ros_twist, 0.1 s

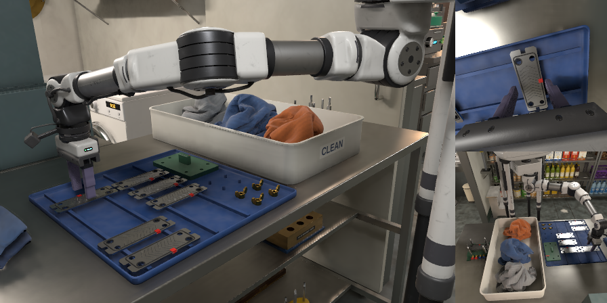R 843 217 40, 0 0 -100, 94 -35 0, 56. Base. Camera 205 821 403, 39 -86 -33, -91 -40 -3

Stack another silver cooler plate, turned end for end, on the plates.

twist: {linear: {x: -0.004, y: -0.002, z: -0.034}, angular: {x: 0.00, y: 0.00, z: 0.00}}
gripper: {position: 0.056}
cmd_vel: {linear: {x: 0.000, y: 0.000}, angular: {z: 0.00}}
